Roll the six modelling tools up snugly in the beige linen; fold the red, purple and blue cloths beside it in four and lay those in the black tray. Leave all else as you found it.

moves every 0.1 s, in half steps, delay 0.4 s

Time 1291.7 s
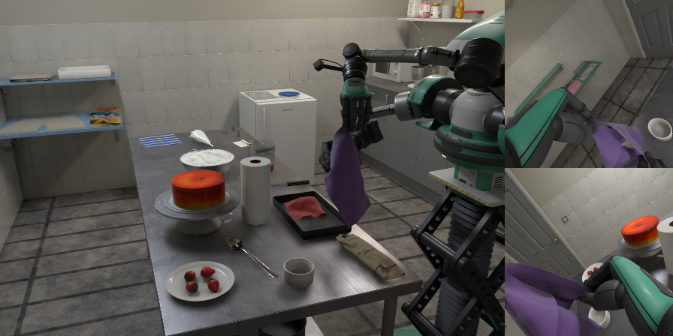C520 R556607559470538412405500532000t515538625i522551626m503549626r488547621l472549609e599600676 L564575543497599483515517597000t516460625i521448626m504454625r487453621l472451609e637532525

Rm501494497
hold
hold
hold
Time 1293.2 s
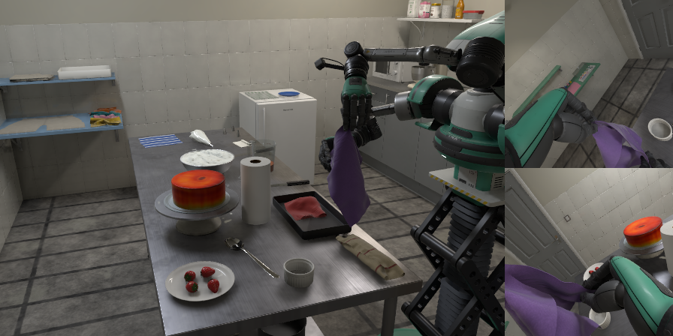C520 R556604559475539412404500527000t516538625i523550626m504548626r488547621l472549609e599597678 L564573541497599483519517597000t516460625i521448626m504454625r487453621l472451609e640530521

R505456504509482499500 L511470478500518500500
R505464506507484498500 L508476482500514500500
R503474503504488499500 L506484487500510500500
R499484502504492499500 L502490492500508500500
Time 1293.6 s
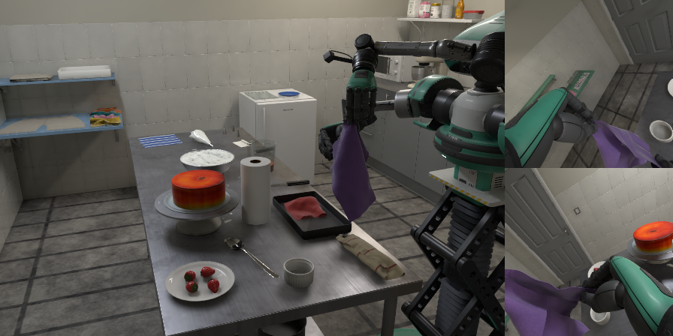C520 R557594560489545412401499513000t516538625i523550626m504548626r488547621l472549609e600589682 L566567536494599484533517593000t516460625i521448626m504454625r487453621l472451609e645527514

hold
hold
hold
hold
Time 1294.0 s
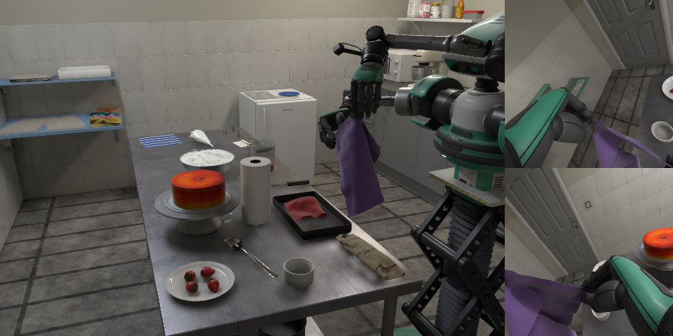C520 R558588561498549413400500502000t516538625i523550626m504548626r488547621l472549609e600585683 L568563533493599484542517589000t516460625i521448626m504454625r487453621l472451609e649526509

hold
hold
hold
hold
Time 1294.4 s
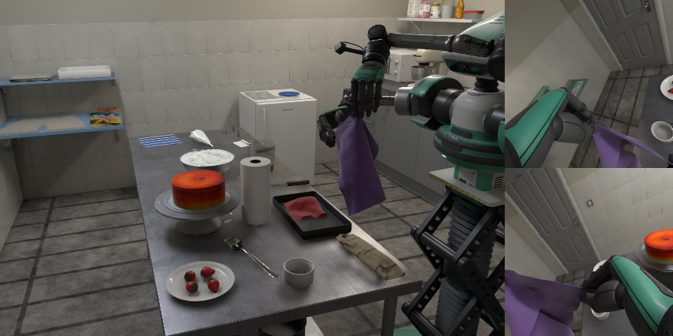C520 R558588561499550414400500501000t516538625i523550626m504548626r488547621l472549609e600585683 L568563533493599484543517589000t516460625i521448626m504454625r487453621l472451609e649526509

hold
Lt501483493i499511496m500502498r500498501l500498500
R500498500 Lt500497497i500499499m500491500r499489502l499492501
Lt499512499i500486500m500477502r499478502l499481501
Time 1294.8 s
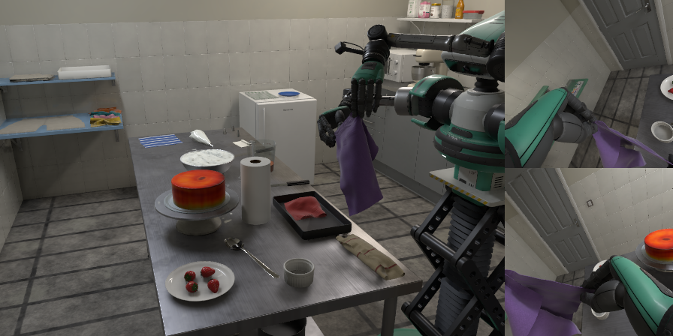C520 R558588561499550414400500501000t516538625i523550626m504548626r488547621l472549609e600585683 L568563533493599484543517589000t516460625i521448626m504454625r487453621l472451609e649526509

Lt499518500i500482499m500474502r499479500l500480500
R500500500 Lt499519501i500483500m500484500r501486499l501488499
Lt500509500i500492499l501493499
Lr501498499l501496499
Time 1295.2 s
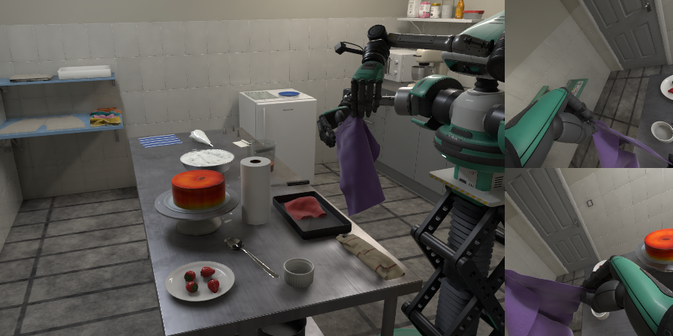C520 R558588561499550414400500501000t516538625i523550626m504548626r488547621l472549609e600585683 L568563533493599484543517589000t516460624i521446626m504449625r487446623l472446610e649526509

hold
hold
hold
hold
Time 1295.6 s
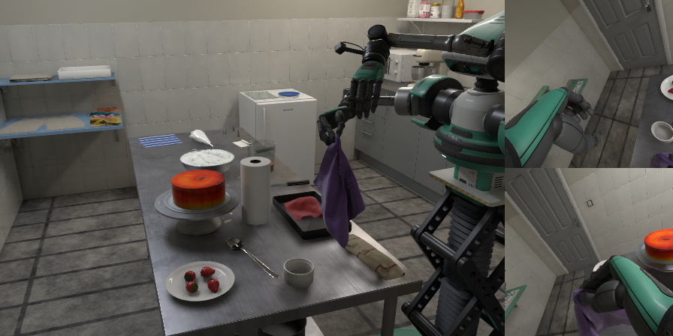C520 R558588561499550414400500501000t515539625i523550626m504548626r488547621l472549609e600585683 L568563533493599484543517589034t515478624i521429625m504428626r487428622l472428609e649526509

L501498498
R500498500
hold
R500496500502498501500 L503500497500502500500
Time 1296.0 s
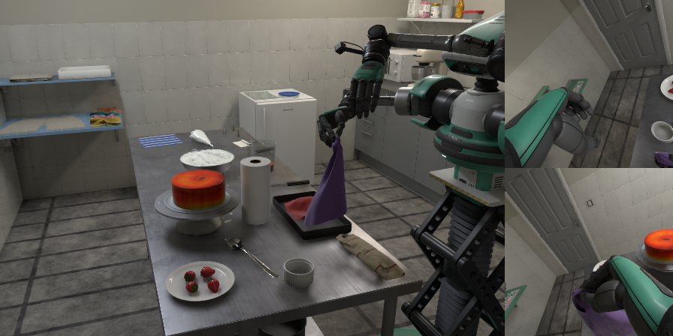C520 R558588561499550414400500501000t515539625i523550626m504548626r488547621l472549609e600585683 L568563533493599484543517589034t515478624i521429625m504428626r487428621l473426609e649526509

R500494500504496501500 L505500491499504502500e514494490
R503488499508494502500 L510502482501510503500
R504486499513490504500 L513506473503516503500
R503482499518488504500 L516510463503520505500
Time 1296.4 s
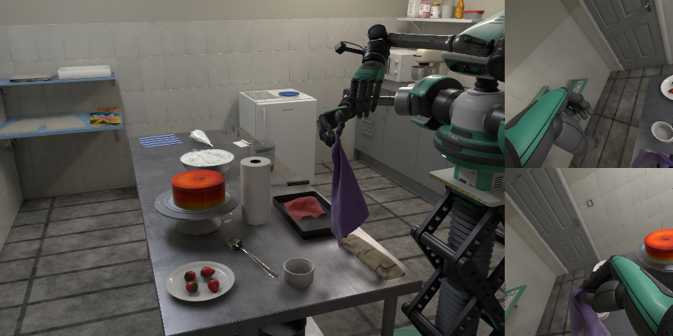C520 R558587561499550414400500501000t515539625i523550626m504548626r488547621l472549609e600585683 L568563532493599484543517589034t515478624i521429625m504428626r487428621l473426609e649526509

R503480499522484505500 L518510455505524506500
R503478499525484506500 L521510452505526506500
R504478499525484506500 L521512452505526506500
R504478499525484506500 L520516456506526506500e556530436
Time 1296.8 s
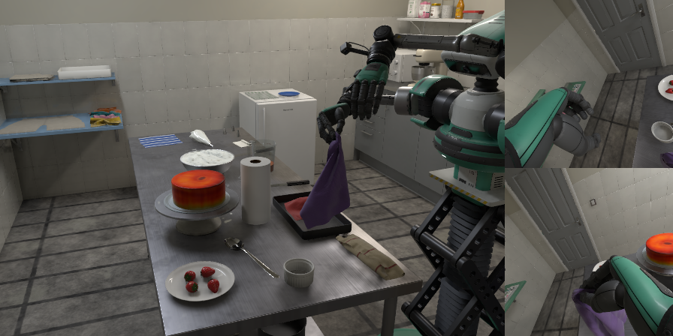C520 R558585561502556417400498496000t515539625i523550626m504548626r488547621l472549609e599582682 L570564528489598486550517585034t515478624i521429625m504428626r487428621l473426609e655526500

R503480499527486508500e487468475 L520520458508526507500
R503482497529490509500 L521524460508524507500
R506482495529494509500 L518526462510520507500
R506488494529496509500 L518530464512520508500
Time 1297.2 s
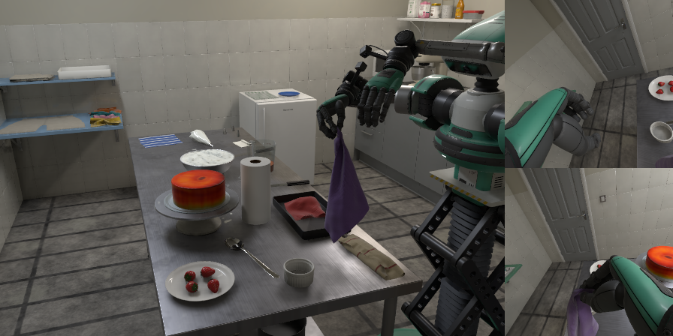C520 R559582561509570429401496484000t515539625i523550626m504548626r488547621l472549609e596577678 L573566519483598492564517575034t515478624i521429625m504428626r487428621l473426609e666532486

R504488493530496512500 L517532466512520508500
R506488494530496512500 L517534468512518508500
R506486495528496511500 L516536469512518508500
R506488495528496511500 L516536469512518508500
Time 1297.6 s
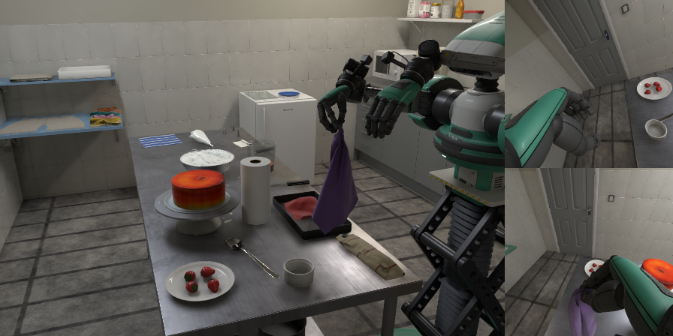C520 R560579561508583445403494476000t515539625i523550626m504548626r488547621l472549609e593570672 L577572511477597502575516564034t515478624i521429625m504428626r487428621l473426609e677541474

R506488495530496512500 L516536469512520508500
R506490494531498510500 L514536475515520507500
R506492494531498510500 L510536480517518505500
R506494494530500512500e501464463 L506538487518518504500
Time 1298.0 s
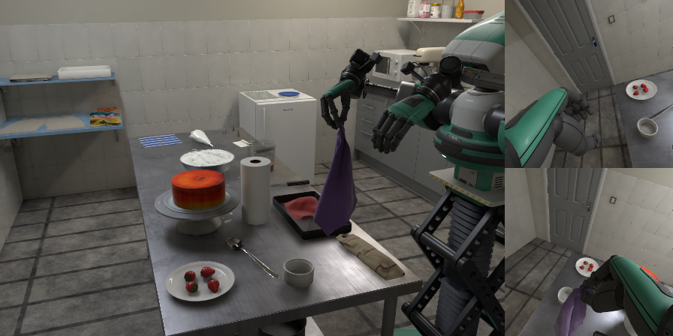C520 R561577561503593464404492472000t515539625i523550626m504548626r488547621l472549609e591564664 L580579505472595514582516554034t515478624i521429625m504428626r487428621l473426609e688554466

R504494495528500511500 L504540493520518502500
R504496495528500511500 L503540497520518502500
R506496494531500510500 L503540497522518503500
R506496494531500510500 L503542497522518503500
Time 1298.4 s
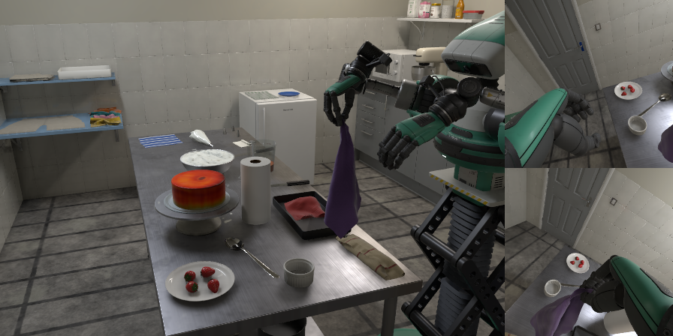C520 R562575560496599485406491468000t515539625i523550626m504548626r488547621l472549609e591557655 L583586501471592528588515544034t515478624i521429625m504428626r487428621l473426609e696565463

R504498493530500512500 L504544495523518501500
R504498495528500511500 L502540494518516502500
R506498495525500508500 L499532496516514503500
R503498497517500505500 L499524497514510502500
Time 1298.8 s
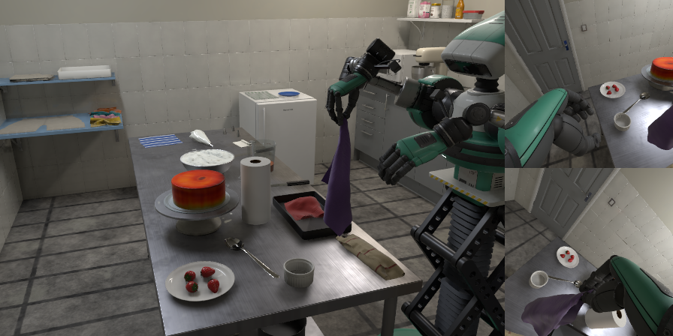C520 R563574560488599507406491466000t515539625i523550626m504547626r488547621l472549609e592551647 L584595501474586545594510534034t515478624i521429625m504428626r487428621l473426609e700571463

R503498499511500506500 L500518500510506501500
R502500501507500504500 L500512500506504500500
R502500501
hold
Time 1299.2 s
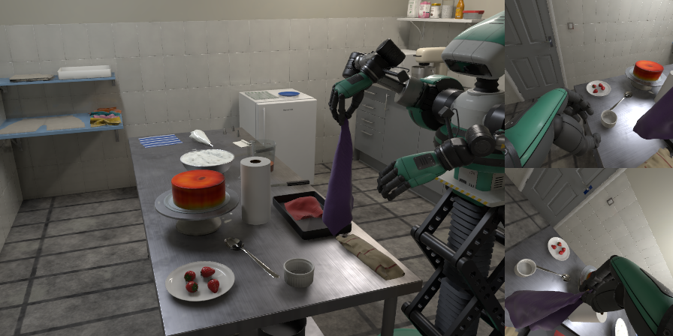C520 R563574559482595525407492464000t515540625i524550626m504547626r488547621l472549609e593548639 L584602500479579558597508524034t515478624i521429625m504428626r487428621l473426609e701574463

L501498503
hold
hold
hold
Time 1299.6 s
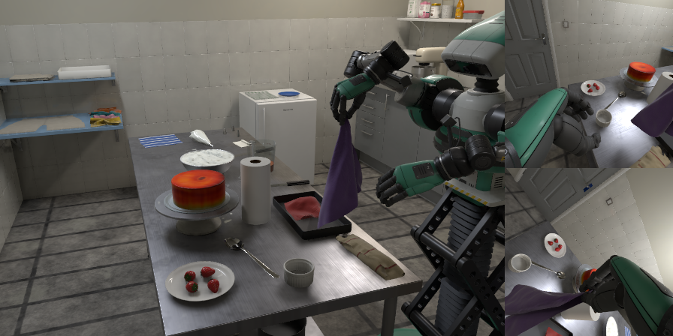C520 R563574559480593529407491464000t515540625i524550626m504547626r488547621l472549609e593547638 L584604500480576562597507522034t515478624i521429625m504428626r487428621l473426609e701574463

hold
hold
hold
hold
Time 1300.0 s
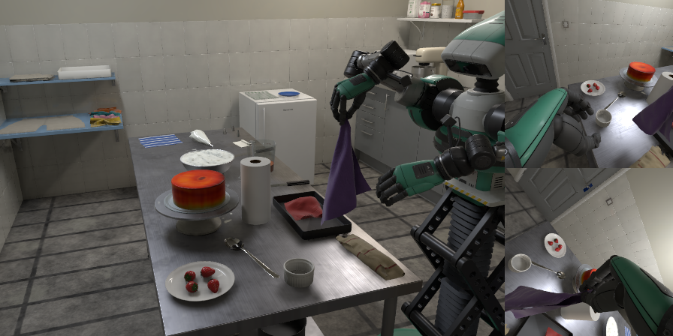C520 R563574559480593529407491464000t515540625i524550626m504547626r488547621l472549609e593547638 L584604500480576562597507522034t515478624i521429625m504428626r487428621l473426609e701574463

hold
hold
hold
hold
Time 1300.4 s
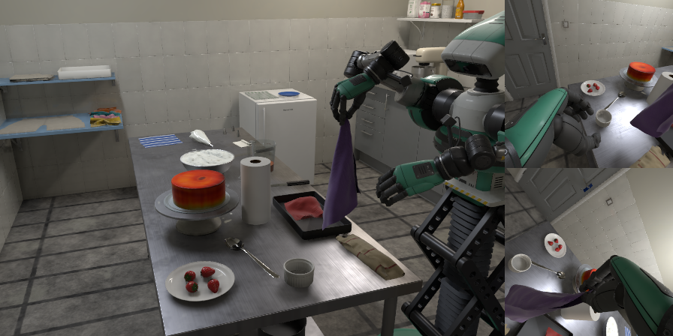C520 R563574559480594529407491464000t515540625i524550626m504547626r488547621l472549609e593547638 L584604500480576562597507522034t515478624i521429625m504428626r487428621l473426609e701574463

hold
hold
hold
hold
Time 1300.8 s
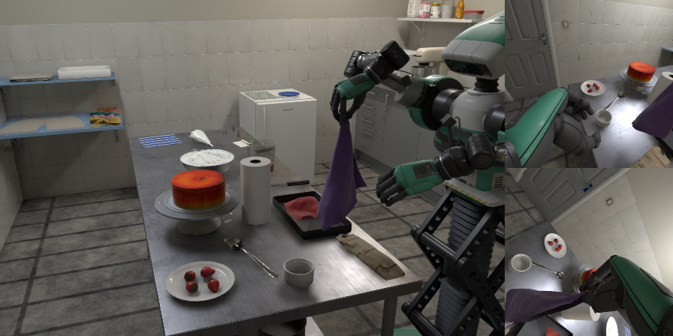C520 R563574559480594529407491464000t515540625i524550626m504547626r488547621l472549609e593547638 L584604500480576562597507522034t515478624i521429625m504428626r487428621l473426609e701574463

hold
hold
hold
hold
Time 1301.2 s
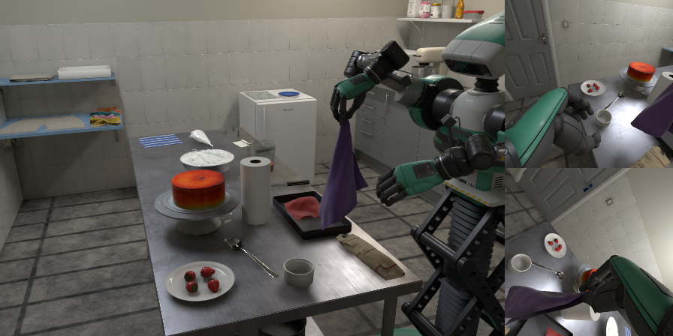C520 R563574559480594529407491464000t515540625i524550626m504547626r488547621l472549609e593547638 L584604500480576562597507522034t515478624i521429625m504428626r487428621l473426609e701574463

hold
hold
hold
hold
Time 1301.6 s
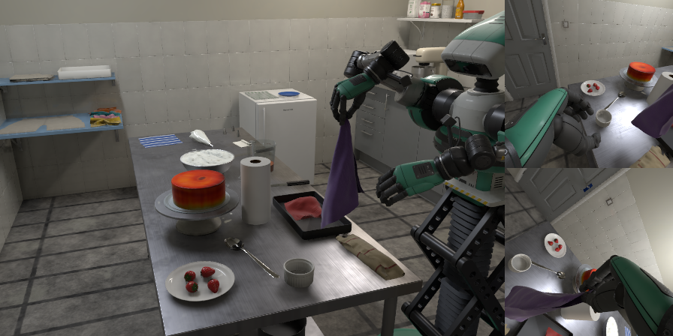C520 R563574559480594529407491464000t515540625i524550626m504547626r488547621l472549609e593547638 L584604500480576562597507522034t515478624i521429625m504428626r487428621l473426609e701574463

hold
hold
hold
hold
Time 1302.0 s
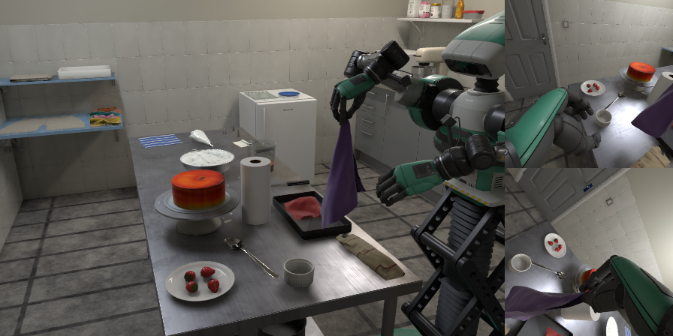C520 R563574559480594529407491464000t515540625i524550626m504547626r488547621l472549609e593547638 L584604500480576562597507522034t515478624i521429625m504428626r487428621l473426609e701574463

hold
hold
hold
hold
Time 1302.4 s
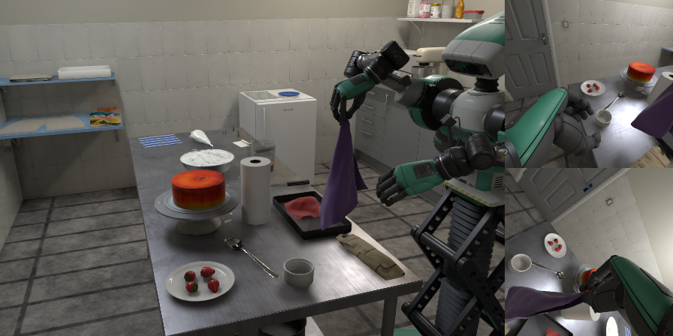C520 R563574559480594529407491464000t515540625i524550626m504547626r488547621l472549609e593547638 L584604500480576562597507522034t515478624i521429625m504428626r487428621l473426609e701574463

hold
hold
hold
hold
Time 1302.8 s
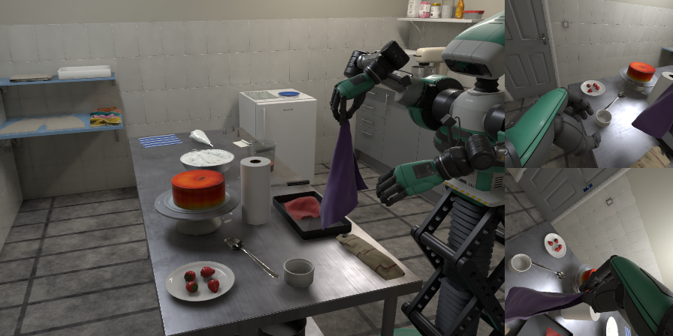C520 R563574559480594529407491464000t515540625i524550626m504547626r488547621l472549609e593547638 L584604500480576562597507522034t515478624i521429625m504428626r487428621l473426609e701574463

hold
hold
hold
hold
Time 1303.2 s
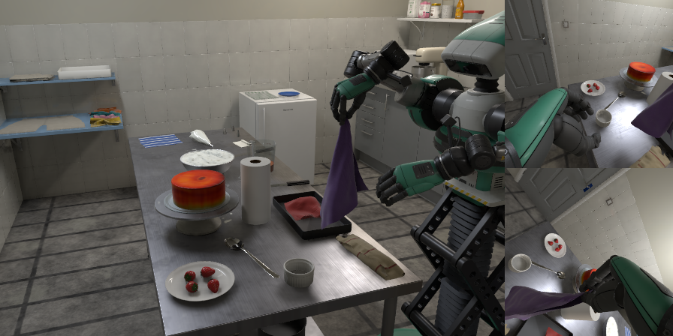C520 R563574559480594529407491464000t515540625i524550626m504547626r488547621l472549609e593547638 L584604500480576562597507522034t515478624i521429625m504428626r487428621l473426609e701574463

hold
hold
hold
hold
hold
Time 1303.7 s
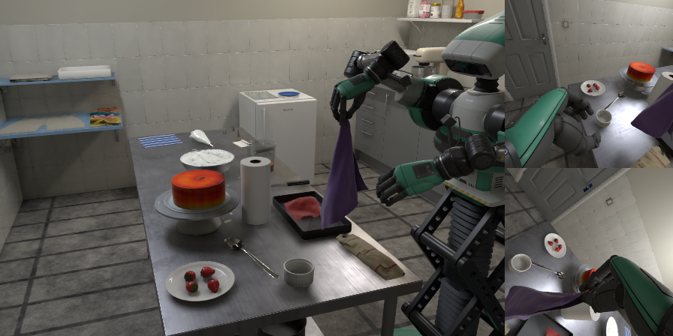C520 R563574559480594529407491464000t515540625i524550626m504547626r488547621l472549609e593547638 L584604500480576562597507522034t515478624i521429625m504428626r487428621l473426609e701574463

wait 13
L500500500
R500500500500502500500 L499502502
R499500502500506500500 L500504506502500501500
R497500501500510500500e507486492 L498506512504500499500
R497500503500514500500e511478491 L500508515506500500500
R496498505500518500500e514474488 L498512518508500501500
R496498505501520498500e515474486 L498514520508500501500
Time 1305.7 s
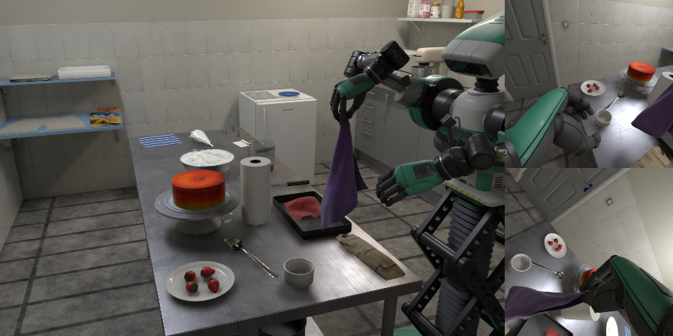C520 R563574559480594529407491465000t515540625i524550626m504547626r488547621l472549609e593547638 L584605500480576562597507522034t515478624i521429625m504428626r487428621l473426609e701574463

R497498503500522500500e518472483 L497514524510500501500
R496498505500522500500e520470483 L495512523510500501500
R496500505500522500500e520472483 L495516523510500501500
R496498505500522500500e521472481 L495514523508500501500
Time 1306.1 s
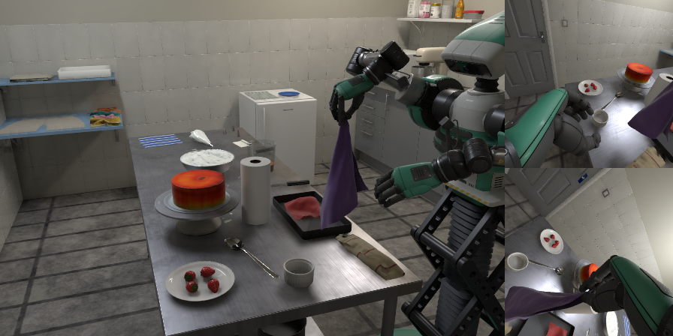C520 R563574560484594531403492475000t515540625i524550626m504547626r488547621l472549609e596542636 L583607504480573566597506523034t515478624i521429625m504428626r487428621l473426609e700574462

R496500505500522500500e519478479 L495516523508500501500
R494500505500522500500 L495516523510500501500e489494503
R496498505500522500500 L496516526511498499500
R496498505500522500500 L496512526510498501500
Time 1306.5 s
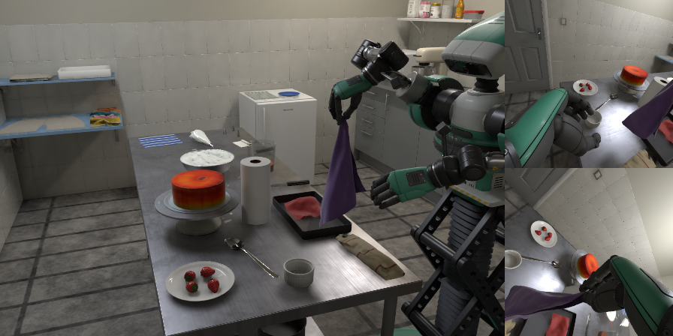C520 R562574561489594534401492491000t515540625i524550626m504547626r488547621l472549609e600536632 L582609509480568571597505523034t515478624i521429625m504428626r487428621l473426609e698574462

R496500505500520500500e510492480 L498516525508500501500
R496500507500522500500e517486480 L497516522508500501500
R496500507500522500500e513490479 L497516522510500501500
R496500507502522501500e506500481 L497516524510500501500
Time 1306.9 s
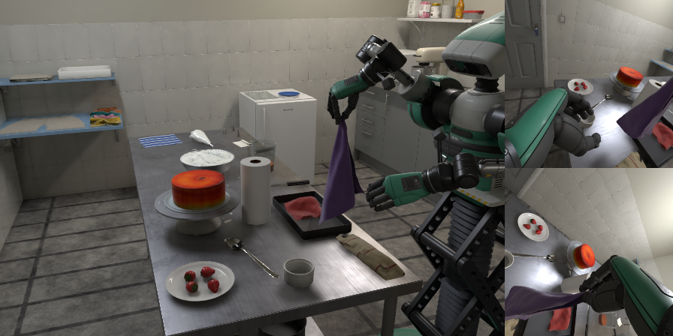C520 R562574562495594535401492507000t515540625i524550626m504547626r488547621l472549609e602535628 L581612514479563575597503524034t515478624i521429625m504428626r487428621l473426609e696573462

R496500505502520501500e509496480 L497514524510500501500
R494500506500522500500e513492479 L495514523509500499500
R496498505500522500500t502519493e511496478 L495514523509498499500
R496498505500522500500 L497514524510498501500
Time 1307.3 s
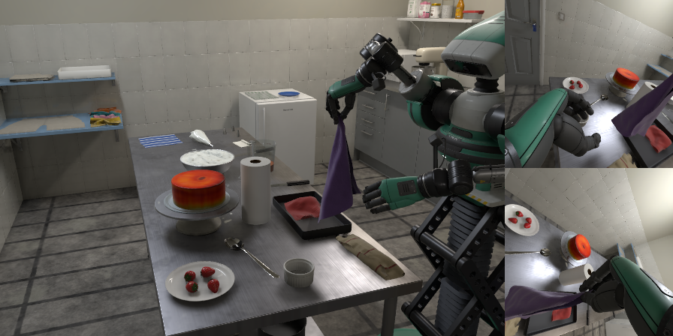C520 R561574564501594535403492523000t515540625i524550626m504547626r488547621l472549609e604533624 L581616519479558579597503524034t515478624i521429625m504428626r487428621l473426609e693574462

R499498504500518500500e506502481 L499512523508500501500
R496498505500516500500 L498510518506500500500
R497498503500512500500e510496488 L498506514506500502500
R499500504500508500500 L499502508
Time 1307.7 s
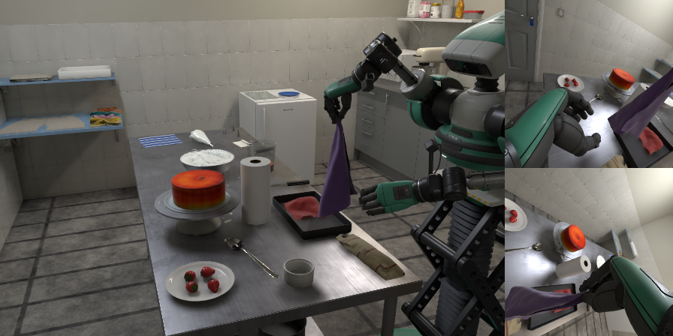C520 R560574565506593535408492538000t515540625i524550626m504547626r488547621l472549609e606533619 L580619525479552583597501524034t515478624i521429625m504428626r487428621l473426609e690575462

R499500502500504500500 L501502504
hold
hold
hold
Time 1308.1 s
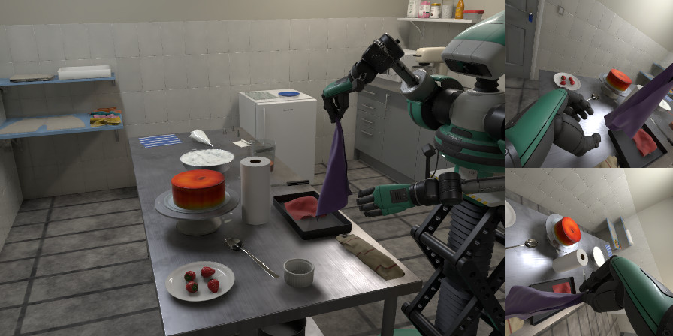C520 R559574565510594534412492548000t515540625i524550626m504547626r488547621l472549609e607532617 L579620528479548585597500524034t515478624i521429625m504428626r487428621l473426609e689577462

hold
hold
hold
hold
